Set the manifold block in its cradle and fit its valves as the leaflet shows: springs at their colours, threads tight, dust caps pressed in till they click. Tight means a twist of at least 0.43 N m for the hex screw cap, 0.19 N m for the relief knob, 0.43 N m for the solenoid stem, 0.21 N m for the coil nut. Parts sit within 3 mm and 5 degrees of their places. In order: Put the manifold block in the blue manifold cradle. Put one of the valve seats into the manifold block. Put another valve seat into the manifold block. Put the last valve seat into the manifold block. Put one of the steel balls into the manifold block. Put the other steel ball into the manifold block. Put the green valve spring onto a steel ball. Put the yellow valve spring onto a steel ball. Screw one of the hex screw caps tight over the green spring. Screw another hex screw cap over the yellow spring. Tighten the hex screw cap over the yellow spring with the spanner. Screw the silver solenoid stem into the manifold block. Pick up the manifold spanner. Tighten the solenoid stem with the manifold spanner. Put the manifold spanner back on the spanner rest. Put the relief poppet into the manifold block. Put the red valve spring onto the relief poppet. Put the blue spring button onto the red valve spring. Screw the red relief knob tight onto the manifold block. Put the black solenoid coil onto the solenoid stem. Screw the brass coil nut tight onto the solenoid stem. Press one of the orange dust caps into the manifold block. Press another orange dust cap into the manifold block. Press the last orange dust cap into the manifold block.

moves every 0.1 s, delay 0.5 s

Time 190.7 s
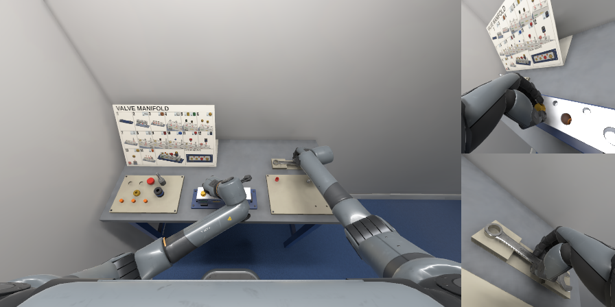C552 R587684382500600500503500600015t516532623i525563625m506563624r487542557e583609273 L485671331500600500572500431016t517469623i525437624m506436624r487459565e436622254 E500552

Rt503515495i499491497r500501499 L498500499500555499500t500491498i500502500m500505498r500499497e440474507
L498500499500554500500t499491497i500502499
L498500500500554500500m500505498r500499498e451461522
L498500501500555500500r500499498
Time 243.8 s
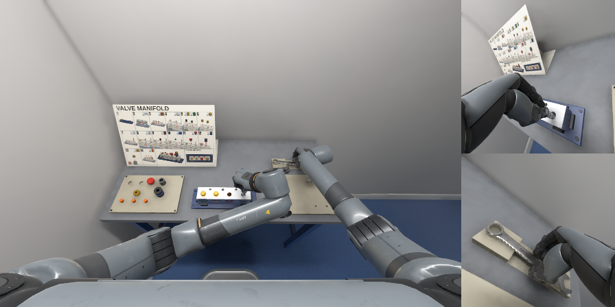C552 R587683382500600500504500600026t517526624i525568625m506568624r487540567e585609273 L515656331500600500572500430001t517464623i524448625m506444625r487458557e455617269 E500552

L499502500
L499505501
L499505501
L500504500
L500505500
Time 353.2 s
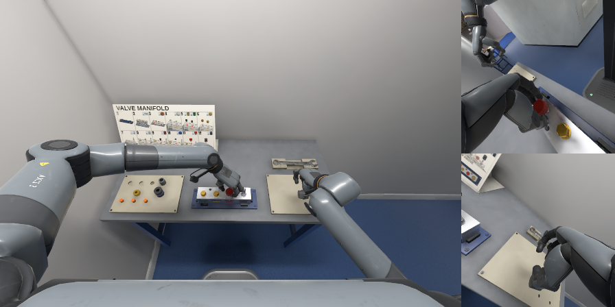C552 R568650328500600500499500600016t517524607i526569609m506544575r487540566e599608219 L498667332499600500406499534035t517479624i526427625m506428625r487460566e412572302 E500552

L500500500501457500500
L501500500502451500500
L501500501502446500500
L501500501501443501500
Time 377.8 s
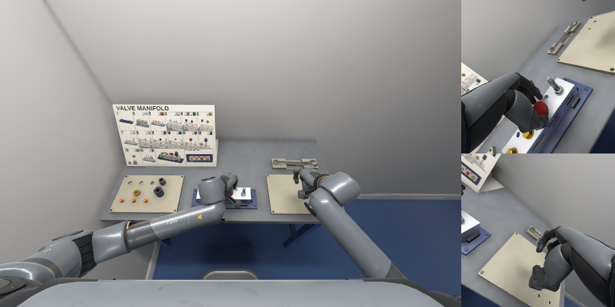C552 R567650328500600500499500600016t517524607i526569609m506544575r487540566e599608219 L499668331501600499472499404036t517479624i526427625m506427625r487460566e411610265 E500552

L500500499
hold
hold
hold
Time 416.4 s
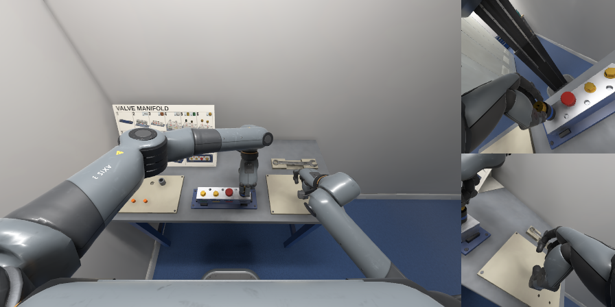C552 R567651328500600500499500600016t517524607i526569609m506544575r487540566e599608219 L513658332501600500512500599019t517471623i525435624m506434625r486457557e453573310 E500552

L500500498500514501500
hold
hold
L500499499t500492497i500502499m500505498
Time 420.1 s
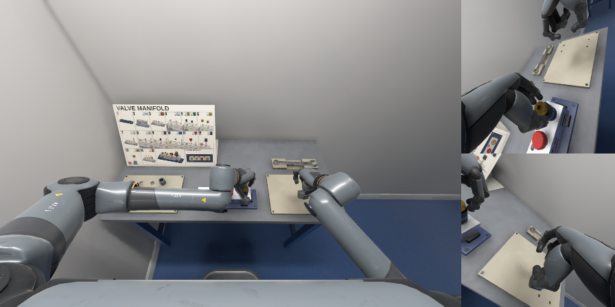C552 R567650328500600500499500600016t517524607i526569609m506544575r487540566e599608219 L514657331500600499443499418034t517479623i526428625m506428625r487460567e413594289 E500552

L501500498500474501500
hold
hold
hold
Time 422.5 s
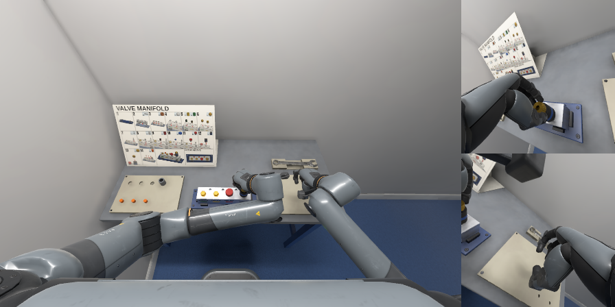C552 R567651328500600500499500600016t517524607i526569609m506544575r487540566e599608219 L515658331500600500561500421022t517473624i525435625m506433624r487460567e446613277 E500552

L499500499500555500500t500489497i500506498m500506498r500500497
L498500500500556500500r500500497e467456522
L498500500499555500500
L498500501499549499500r500499498
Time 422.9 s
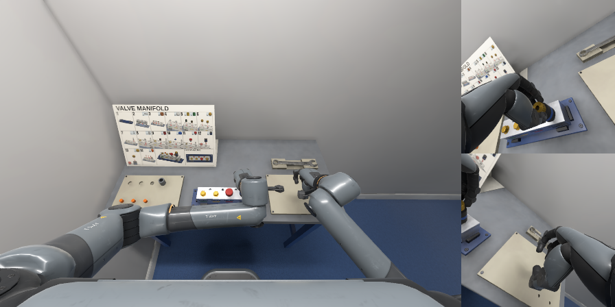C552 R567651328500600500499500600016t517524607i526569609m506544575r487540566e599607219 L515658331500600500523500403020t517472623i525436624m506434624r487460564e430608282 E500552

L499500501499542499500e506443534
L499500501499537500500
L500500501499529500500r500499499
L500500502499521500500
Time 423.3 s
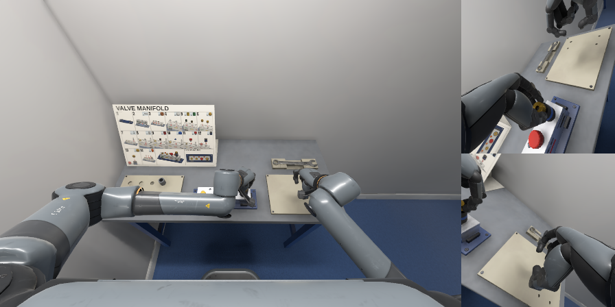C552 R567650328500600500499500600016t517524607i526569609m506544575r487540566e599608219 L515658330499600501435500424019t517471623i525436624m506435624r487460559e413593290 E500552

L499500503500518500500e526467515
L499501503500518501500
L500500502500518501500e503516499
L500500502500522501500e495532493
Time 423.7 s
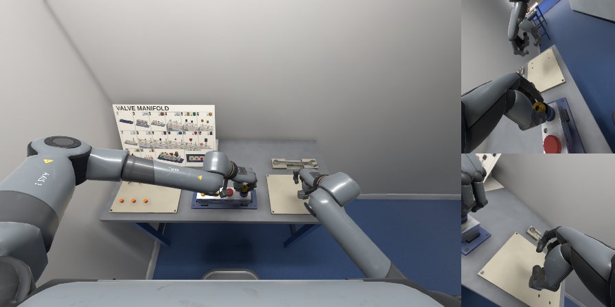C552 R567651328500600500499500600016t517524607i526569609m506544575r487540566e599608219 L514659330500600500402500480019t517471623i525437624m506435624r487459558e415569304 E500552

L499501503500533501500e504538493
L499500503499544500500
L500500503499550500500
L501501503499554501500e551512505
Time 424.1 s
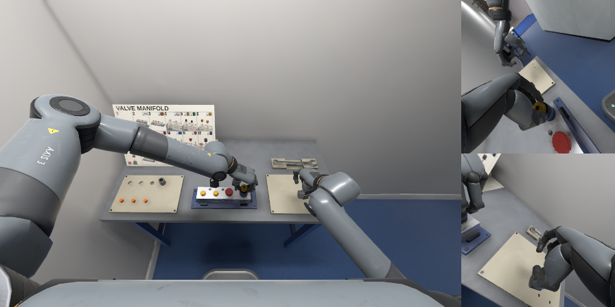C551 R567650328500600500499500600016t517524607i526569609m506544575r487540566e599608220 L513658331500600501400500506019t518472623i525436624m506435624r487458557e424555311 E500552

L501500503500555501500
L501500502500556501500
L502500501500556501500e557500497
L502500501500555501500
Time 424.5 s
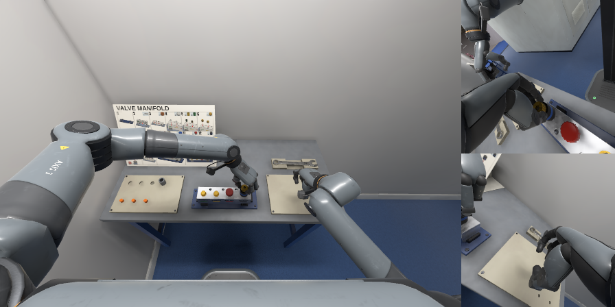C551 R568650328500600500499500600016t517524607i526569609m506544575r487540566e600608220 L514658331500600501416500554019t518471623i525436624m506435624r487458557e427569309 E500552

L503500500500555501500e545493493
L503500499501556501500
L503500499501556501500e525491497
L503500498501553501500
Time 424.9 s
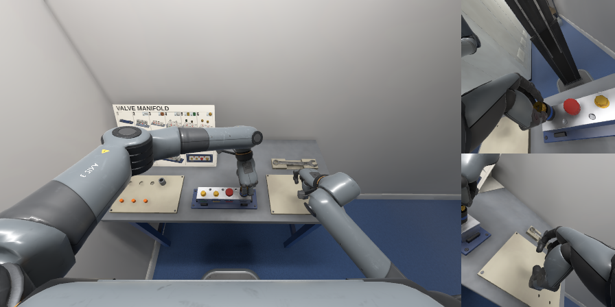C552 R567651328500600500499500600016t517524607i526569609m506544575r487540566e599608219 L513659331501600500471500596019t518471623i525436624m506435624r487458557e448573310 E500552

L503500498500535501500
L502500498500514501500
hold
hold
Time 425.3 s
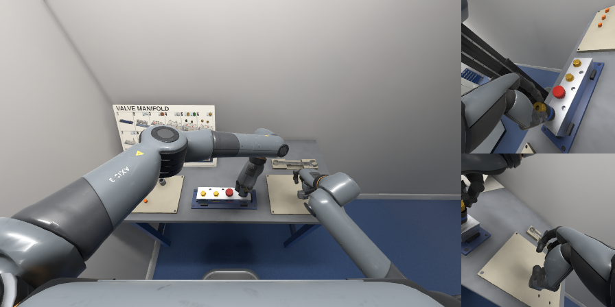C552 R567651328500600500499500600016t517524607i526569609m506544575r487540566e599608219 L514659332501600500550500586019t518471623i525436624m506435624r487458557e465571308 E500552

L502499498t499494498i500503499m500503499
L502497498t500499500i500501500m500501500
Lt500501500i500499500m500499500
Lt500501500i500499500m500499500
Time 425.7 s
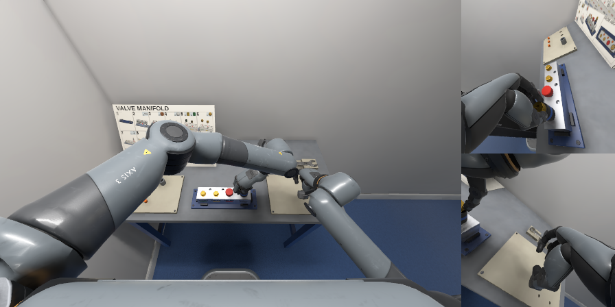C552 R567651328500600500499500600016t517524607i526569609m506544575r487540566e599608219 L514658332500600500591500541019t518471623i525436624m506435624r487458557e468567308 E500552

Lt500502500i500498500m500498500
L501499498500496500500t500503500i500498500m500497500
L500499499500477500500t499505500i500495500m500495500r500501503
L498500501500456500500i500495500r500502506e494507499
L498501501500447500500r500502506
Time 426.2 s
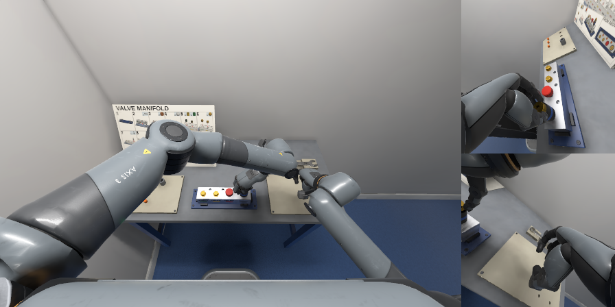C552 R567651328500600500499500600016t517524607i526569609m506544575r487540566e599608219 L514658332500600500591500540021t519473623i525435624m506434625r487458557e468567308 E500552

L498500501500445500500i500499500r500501506
L498500500499445500500t499501500e467503506
L498500500499445499500
L499499500500444499500r500500501e449499506
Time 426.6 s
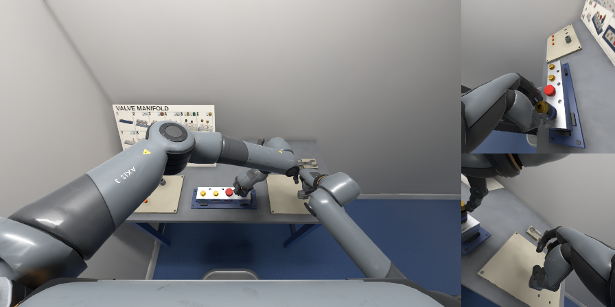C551 R567651328500600500499500600016t517524607i526569609m506544575r487540566e599608219 L514658331500600500585500553028t518476623i526431624m506430625r487458558e468568308 E500552

L499499500500444499500
L499499499500445499500e444493499
L499500498500445499500
L500500498500447499500e456483496
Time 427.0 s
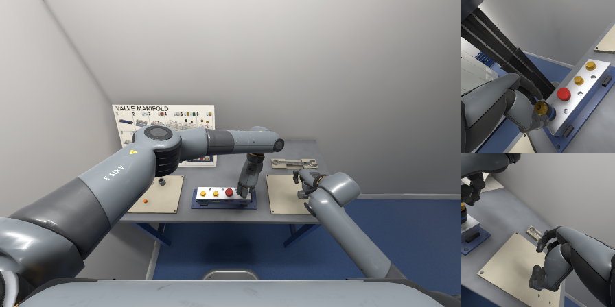C552 R567651328500600500499500600016t517524607i526569609m506544575r487540566e599608219 L514658331499600500521500598034t517478623i526428625m506428625r487460565e459571309 E500552

L501500498500451499500e470472499
L501499499500462499500e487468503
L501500498500476498500
L501500499500485499500
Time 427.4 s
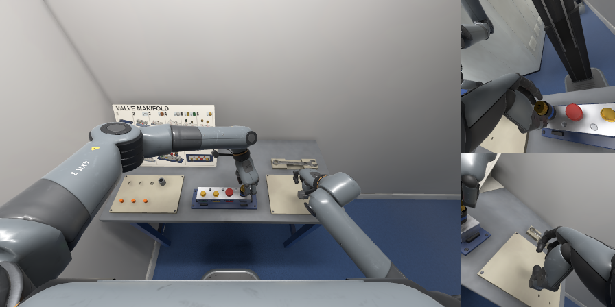C552 R567651328500600500499500600016t517524607i526569609m506544575r487540566e599608219 L514658331499600500450499587034t517479623i526428625m506428625r487460566e437570311 E500552

L500500499500487499500e510476505
L499500500500487500500e506482503
L500500498500487500500
L501500497500487499500
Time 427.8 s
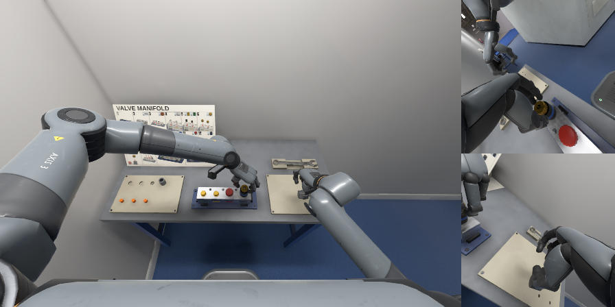C552 R567651328500600500499500600016t517524607i526569609m506544575r487540566e599608219 L514658331499600500403499525034t517479623i526428624m506428625r487460566e425559311 E500552

L500500499500487499500
L499501500500480500500
L501500500500470500500
L500500501501461500500
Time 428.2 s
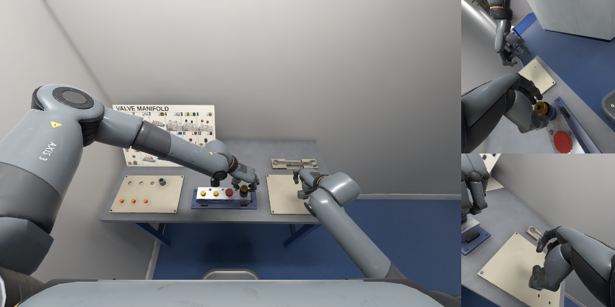C552 R567651328500600500499500600016t517524607i526569609m506544575r487540566e599608219 L514658331500600500400500503034t517479623i526428624m506428625r487460566e426551312 E500552

L500499501501454500500
L501499501501448500500e507556468
L502500500501445500500
L502500501501444500500e534543480
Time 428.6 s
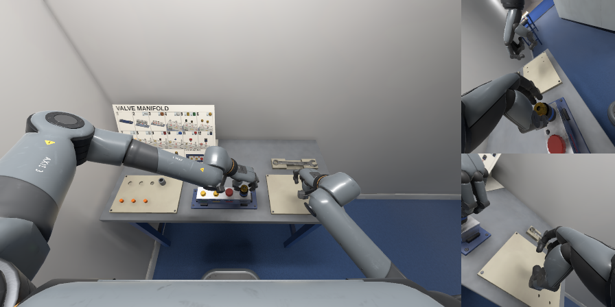C552 R567651328500600500499500600016t517524607i526569609m506544575r487540566e599608219 L514658331500600499401500485034t517479623i526428624m506428625r487460566e416564306 E500552

L502500501501444500500
L502500500501444501500e551531487
L502500499500445501500
L502500499500447501500
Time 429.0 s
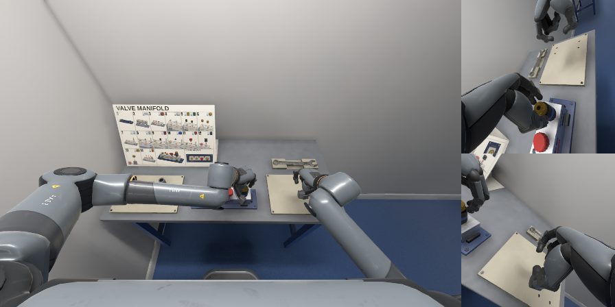C552 R567650328500600500499500600016t517524607i526569609m506544575r487540566e599608219 L514658331500600499435499424034t517479623i526428625m506428625r487460566e412590292 E500552

L501500499500463501500
hold
L500500499500497501500
L499500499500500501500
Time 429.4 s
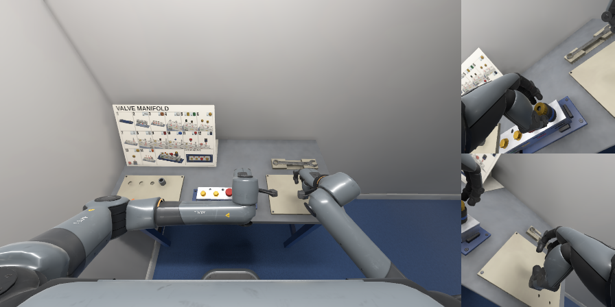C552 R567651328500600500499500600016t517524607i526569609m506544575r487540566e599608219 L515658331501600500512500401034t517479623i526428624m506428625r487460566e429606284 E500552

L500500500
Lt500499500i500501500m500502500
L502501500t500496500i500504500m500505500
L501503500i500504500m500505500
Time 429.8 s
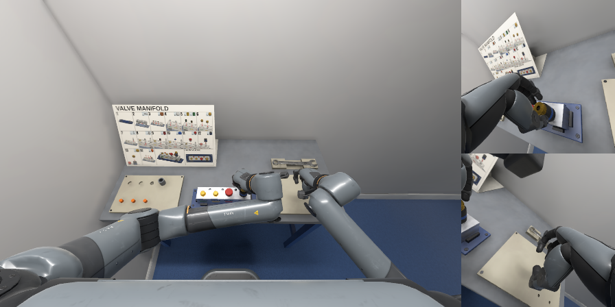C552 R567651328500600500499500600016t517524607i526569609m506544575r487540566e599608219 L515657331501600500561500421034t517479623i526428624m506428625r487460566e444612279 E500552

Lt500496500i500504500m500505500
Lt500497500i500504500m500502500
Lt500497500i500504500m500500499
Lt500497500i500503500
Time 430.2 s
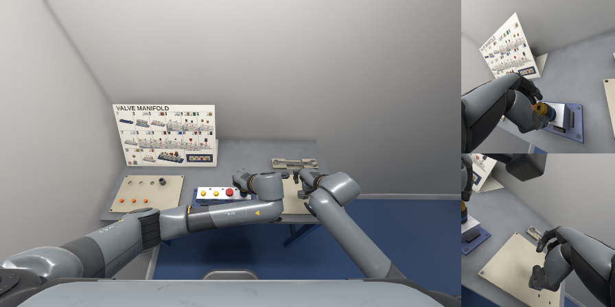C552 R567650328500600500499500600016t517524607i526569609m506544575r487540566e599608219 L515657331500600500561500421034t517479623i526428624m506428625r487460566e446612279 E500552

Lt500501500i500501500m500501500
L500500499500501500500t500497499i500502499m500504499
L500500499500518500500t501492498i500504499m500506499r500500497e479494508
L500500499500541500500
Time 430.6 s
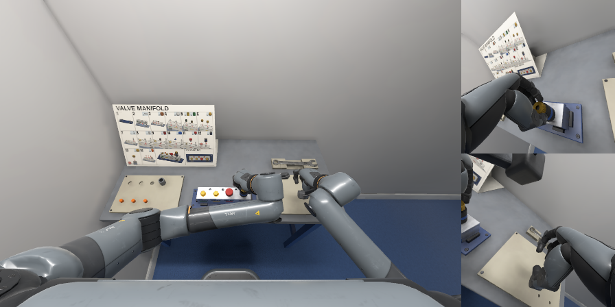C552 R567650328500600500499500600016t517524607i526569609m506544575r487540566e599608219 L515658331500600500561500421024t517474623i525433625m506433625r487460566e446612279 E500552

L499500499500553500500t500495499r500500497
L499500499500555500500t500494499r500500497e446473515
L499500500499555500500t500492498i500504499m500505498r500500497
L499500500499555500500t500491498r500500497e457462517
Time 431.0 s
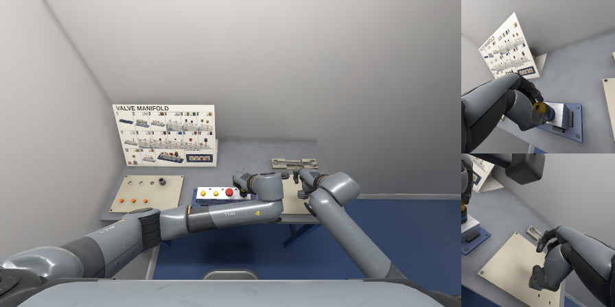C552 R567651328500600500499500600016t517524607i526569609m506544575r487540566e599608219 L515658331500600500561500421023t517473623i525434625m506433625r487460566e445612279 E500552

L499500500500555499500t500490498i500505499m500505498r500500497
L499501500499555499500e478450525
L499501500499551500500t500490497r500499498
L499501501499545500500m500506498
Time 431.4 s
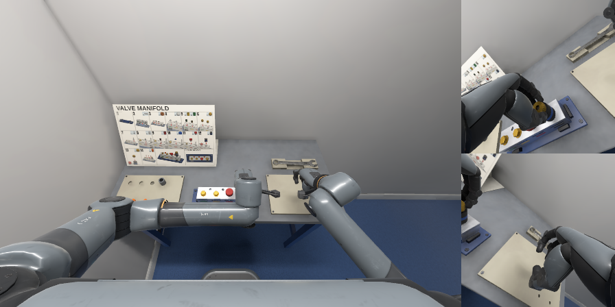C552 R567650328500600500499500600016t517524607i526569609m506544575r487540566e600608219 L515659331499600501496501400020t517472623i525435624m506434625r487460562e426604286 E500552

L500501501499539499500
L500500501499527499500r500499499
L500500501499516500500e524459519
L501500500499511500500e528465516
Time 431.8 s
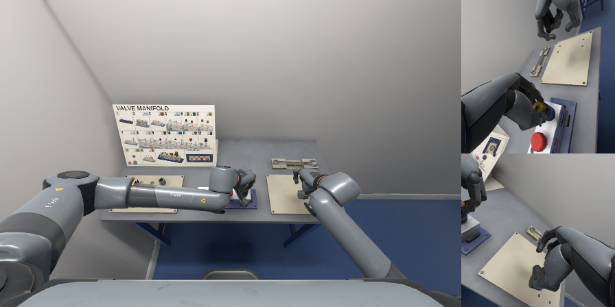C552 R567650328500600500499500600016t517524607i526569609m506544575r487540566e599608219 L515659330499600500424500435019t517472623i525436624m506434624r487460559e412586294 E500552

L500501500499510500500e529467513
L500500501500510501500t500491498i500503499m500504499r500499500e531468511
L501500501501510501500t500492498i500502499m500503499
L501500501501510501500t500491498i500504499m500504499
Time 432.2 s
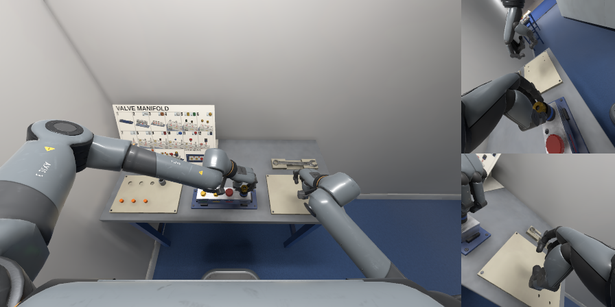C552 R567651328500600500499500600016t517524607i526569609m506544575r487540566e599608219 L514659330500600500401500486019t517472623i525437624m506435624r487459557e417563307 E500552

L500500501500510500500t499489498i500504499
L500500501499510500500
L500500501499511500500t499488497i500505498m500506498e492524495
L501501502500520501500e493534492
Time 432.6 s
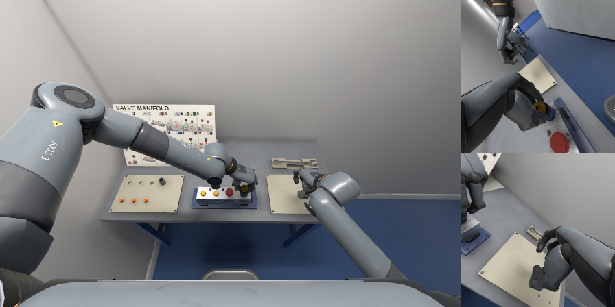C552 R567650328500600500499500600016t517524607i526569609m506544575r487540566e599608219 L514658331501600500400501502019t517472623i525436624m506435624r487458557e429548313 E500552

L500501502501535501500
L499500502500547500500
L500500503499553500500
L500501502499554501500e552512504
